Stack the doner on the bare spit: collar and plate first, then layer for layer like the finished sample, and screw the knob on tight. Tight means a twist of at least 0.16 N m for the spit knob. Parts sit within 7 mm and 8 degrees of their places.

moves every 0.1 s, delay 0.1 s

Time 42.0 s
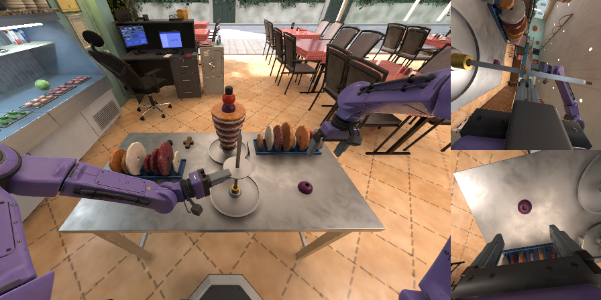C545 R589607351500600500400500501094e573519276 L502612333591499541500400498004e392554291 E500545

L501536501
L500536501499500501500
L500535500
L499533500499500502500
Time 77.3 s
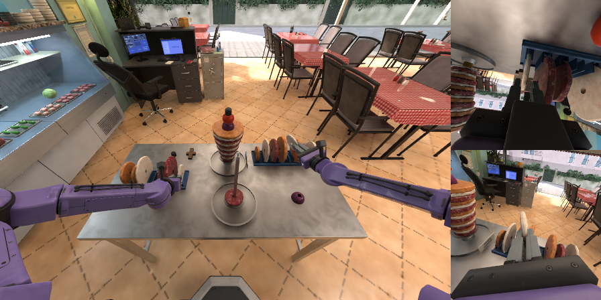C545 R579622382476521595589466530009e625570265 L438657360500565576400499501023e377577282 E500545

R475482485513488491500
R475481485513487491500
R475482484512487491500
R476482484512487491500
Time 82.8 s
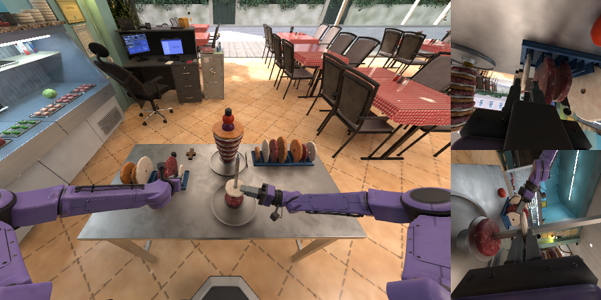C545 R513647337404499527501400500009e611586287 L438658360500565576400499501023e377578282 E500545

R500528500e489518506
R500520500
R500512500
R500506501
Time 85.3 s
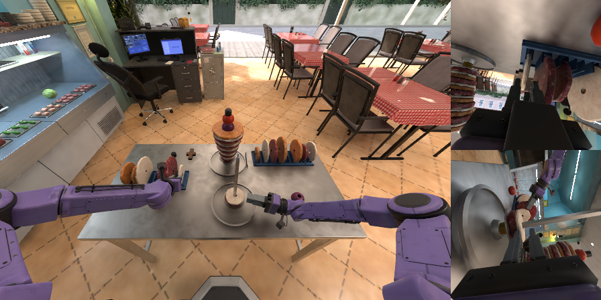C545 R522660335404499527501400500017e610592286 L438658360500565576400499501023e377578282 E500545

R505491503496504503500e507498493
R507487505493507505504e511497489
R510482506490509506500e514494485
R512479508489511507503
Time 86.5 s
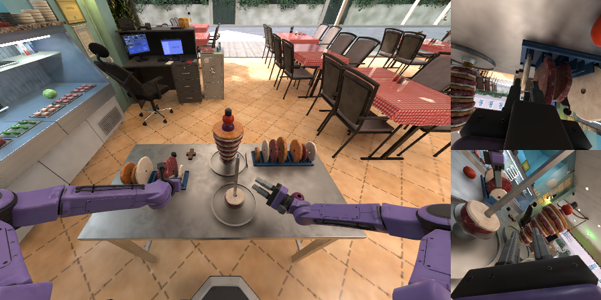C545 R531648348422495563531411532028e618589278 L438658360500565576400499501023e377578282 E500545

R506500522487513508500
R506501521487513508500e499504501
R506501520487513508500
R507501520488513508500
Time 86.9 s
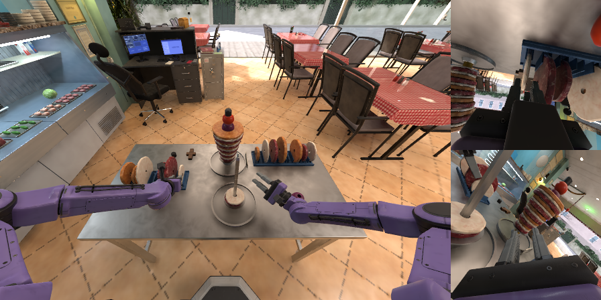C545 R533648357434499575546421540028e617589279 L438658360500565576400499501023e377578282 E500545

R507500521487513508500
R507501521487514508500
R507501521487514508500
R507501520487513508500
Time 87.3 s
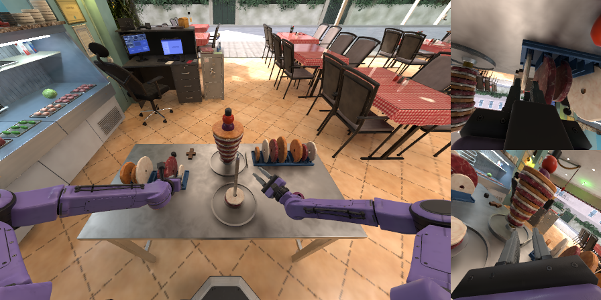C545 R536648364448506585561434543028e616589281 L438658360500565576400499501023e377578282 E500545

R506501520487513508500
R506501520487513508500
R506502520487513508500
R507502520487513508500
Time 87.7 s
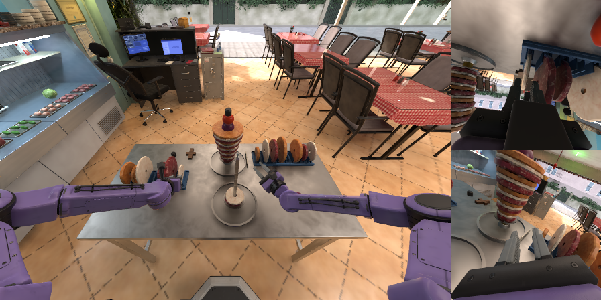C545 R538649372461516591575448541028e613588284 L438658360500565576400499501023e377578282 E500545

R507502519487513508500
R507502519487513508500
R506502518487513508500
R506502518487513508500
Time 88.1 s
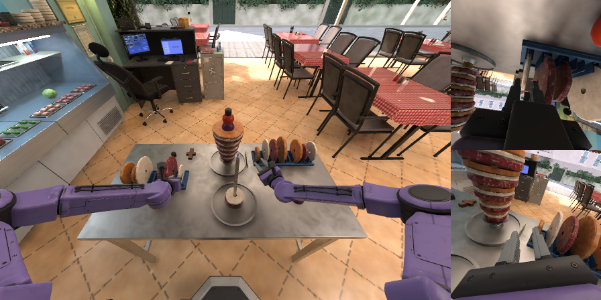C545 R541650379474528592586463535028e610585288 L438658360500565576400499501023e377578282 E500545

R506501519487513508500
R507501520487514508500
R507501519487513508500
R506502518487513508500
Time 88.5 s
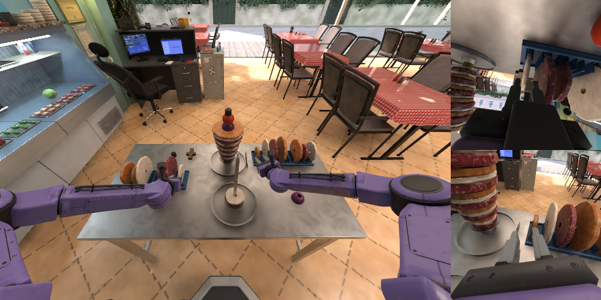C545 R543650387486541590595478524028e606582292 L438658360500565576400499501023e377578282 E500545

R506502517487513508500
R506502517487513508500
R506503516487513507500
R505505516488512507500
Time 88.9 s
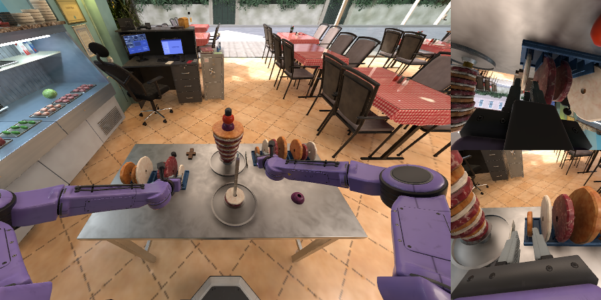C545 R546651393495554584599492511028e600578297 L438658360500565576400499501023e377578282 E500545

R503511515490509506500
R503516515493506504500
R502520513
R502519511
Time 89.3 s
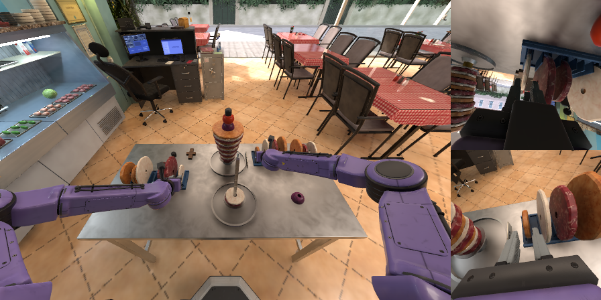C545 R547656399500564577600499500028e594578301 L438658360500565576400499501023e377578282 E500545

R501514507500501500500
R500507504
hold
R500500500
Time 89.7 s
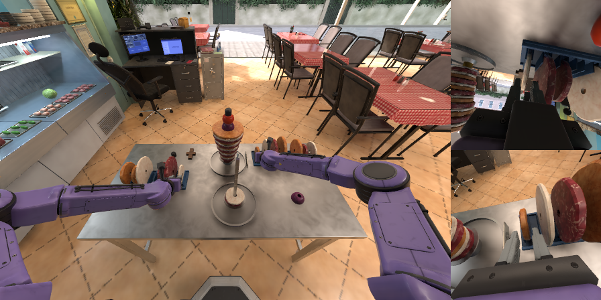C545 R547661402501564577600499499028e590582302 L438658360500565576400499501023e377578282 E500545

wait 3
R500501501
R500503503500500500503
R499506507
R500508510
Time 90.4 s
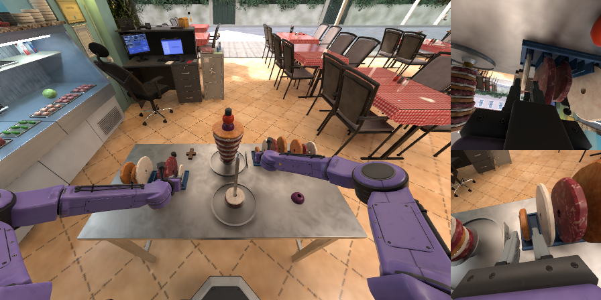C545 R547661402501564577600499499028e590583303 L438658360500565576400499501023e377578282 E500545

R500511513
R500511514500500500497
R500510512
R500507507
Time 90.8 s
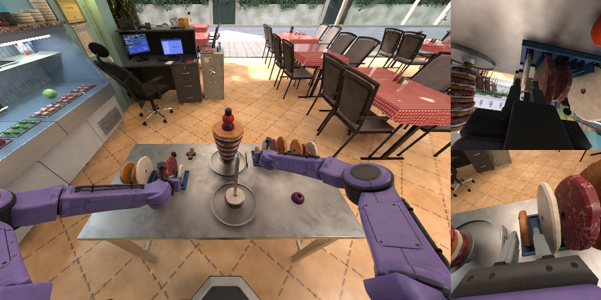C545 R547665407501564577600499499027e586586304 L438658360500565576400499501023e377578282 E500545

R500503503
hold
hold
R500500500500500500495
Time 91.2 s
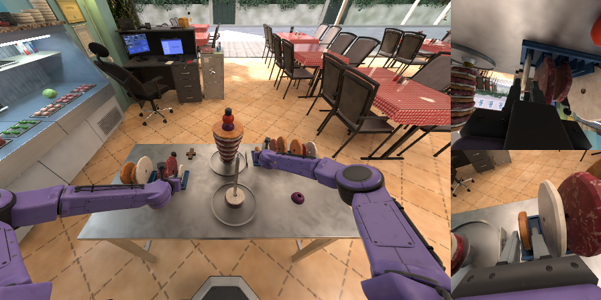C545 R547667409501564577600499499027e583588305 L438658360500565576400499501023e377578282 E500545

hold
R500500500500500500495
hold
R500500500500500500495
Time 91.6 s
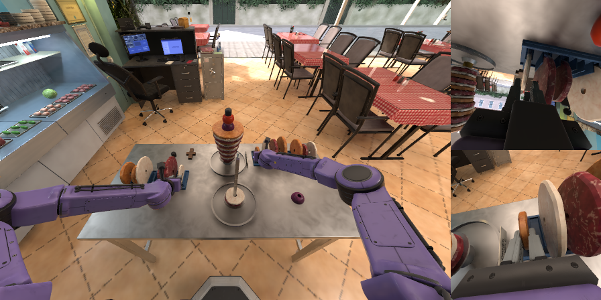C545 R547667409501564577600499499017e583588305 L438658360500565576400499501023e377578282 E500545

hold
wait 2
R500498499500500500495
R500496499
R500489499
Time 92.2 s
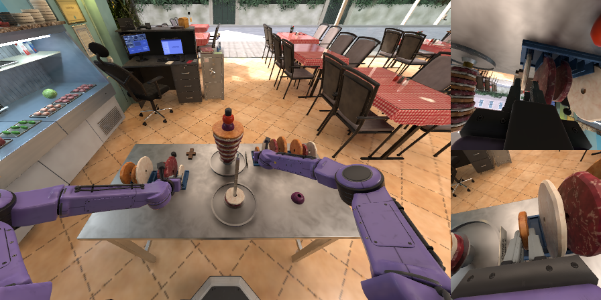C545 R547666409501564577600499499016e583588305 L438658360500565576400499501023e377578282 E500545

R499482498
R499474496501499500500
R499469493
R500465487503497498500
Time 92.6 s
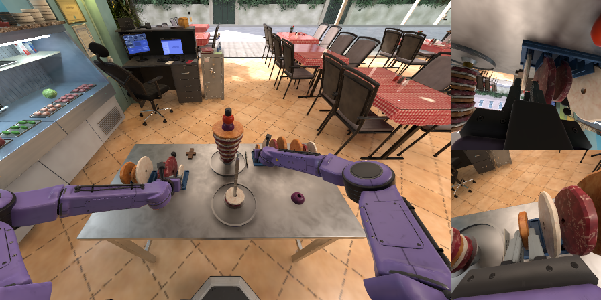C545 R547659408500564577600499500016e586584304 L438658360500565576400499501023e377578282 E500545

R499462480505495497500
R499460474507493495500
R499459470508492495500
R499461469509491494500
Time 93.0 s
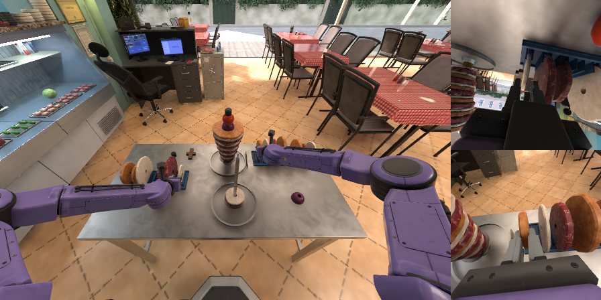C545 R547645400498558581600494506016e595575300 L438658360500565576400499501023e377578282 E500545

R498465471510490494500
R497470476511489493500
R495474481511489492500
R494477483512488491500
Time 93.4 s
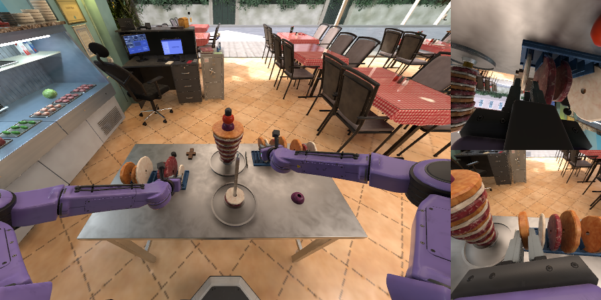C545 R546633390491548587597485518016e605569292 L438658360500565576400499501023e377578282 E500545

R492478484513487491500
R492480484514487491500
R493480484514487492500
R494481484513487492500
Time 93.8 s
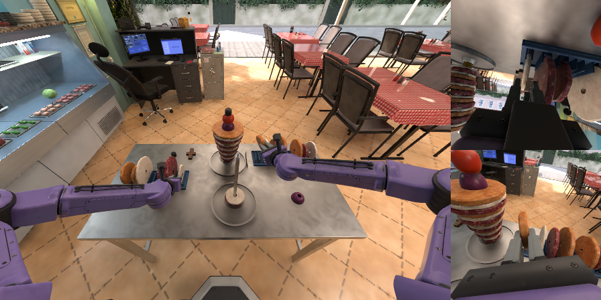C545 R543624384482535592591469529016e611568286 L438658360500565576400499501023e377578282 E500545

R494481485513487492500
R493482485513487491500
R492482484513487491500
R491482484513487491500
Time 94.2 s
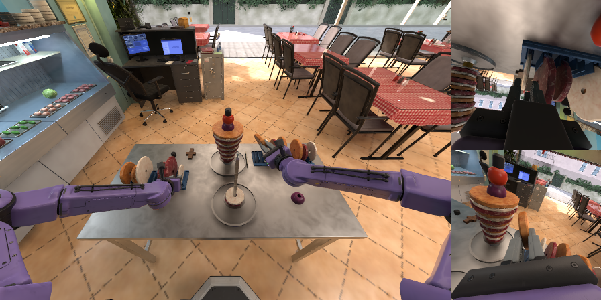C545 R540617378469522593580454538016e616570280 L438658360500565576400499501023e377578282 E500545

R491481484513487492500
R491480483513487492500
R492480483513487492500
R492480483513487491500
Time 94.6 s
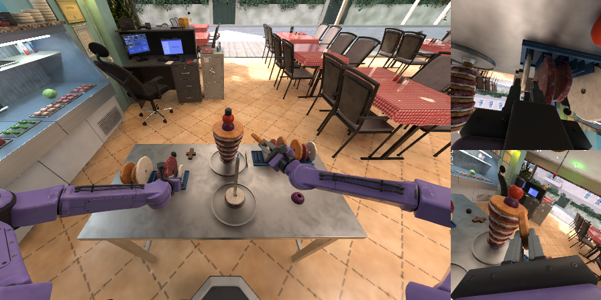C545 R537610372456511589568439541016e621572274 L438658360500565576400499501023e377578282 E500545

R491481484513487491500
R491481483513487492500
R492482483513487492500
R492482482513487492500
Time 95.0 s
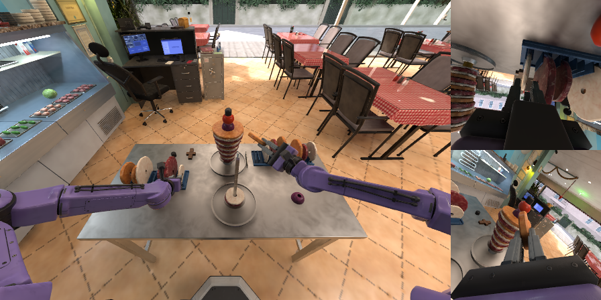C545 R534603365442503582553425540016e624574268 L438658360500565576400499501023e377578282 E500545

R492482481513487492500
R492482481513487492500
R492482482513487491500
R492483483513487491500
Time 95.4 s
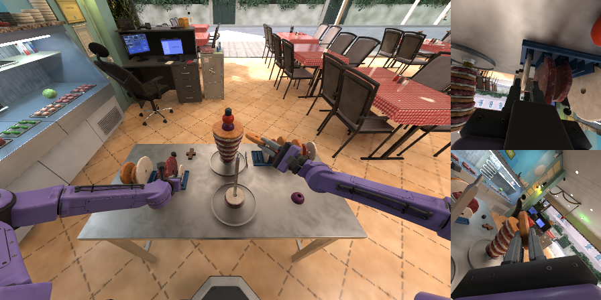C545 R531596358429497571538414534016e627577263 L438658360500565576400499501023e377578282 E500545

R493483483513487492500
R492483482513487492500
R492484482512487492500
R492483481512487492500
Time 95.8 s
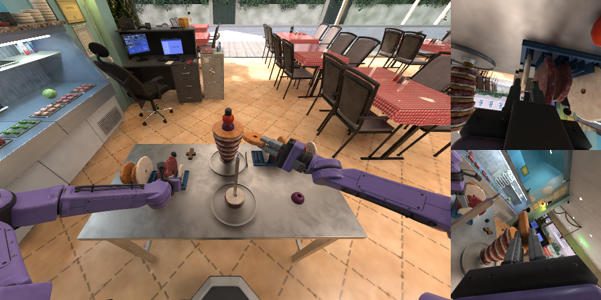C545 R528590352418495558522405523016e628576259 L438658360500565576400499501023e377578282 E500545

R492484481513487492500
R489487480512487492500
R486491480511488492500
R481497482509490494500e495485508
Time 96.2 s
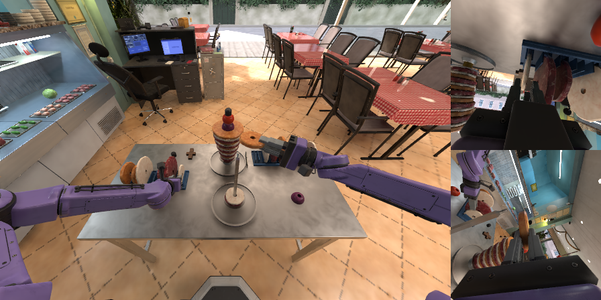C545 R524585345410496543509401511016e628571258 L438658360500565576400499501023e377578282 E500545

R478503484508492495500e494485512
R478506487506494496500e493487513
R481507489504496497500e494493511
R486505492
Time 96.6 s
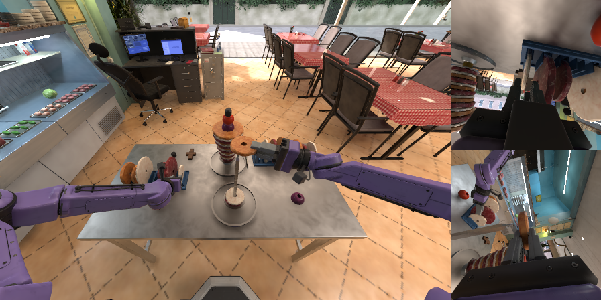C545 R517586339406499534502400501016e626566262 L438658360500565576400499501023e377578282 E500545

R492503495501499499500
R497501497501499500500
R499500499
hold
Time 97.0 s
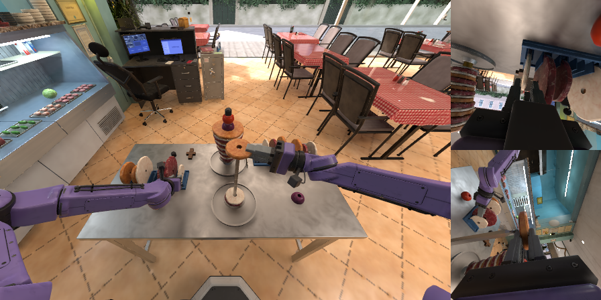C545 R514587337405500532500400500016e625565264 L438658360500565576400499501023e377577282 E500545

hold
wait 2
R500500500
R500503499
R499506499
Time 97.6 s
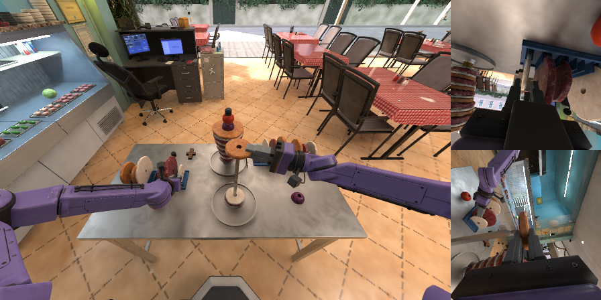C545 R514587337405499532501400500016e625565264 L438658360500565576400499501023e377577282 E500545

R500511499
R500515500
R500519500
R500522500
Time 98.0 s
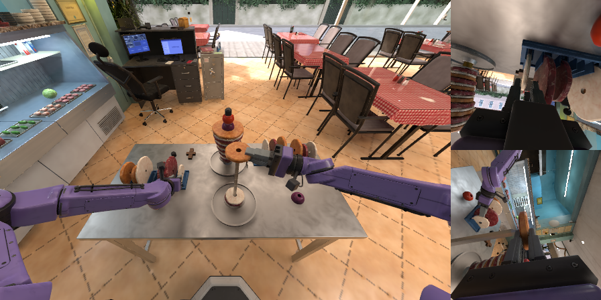C545 R513591337405499532501400500016e624567265 L438658360500565576400499501023e377577282 E500545

R500522500
R500522500
R500525500
R501529500e498513508
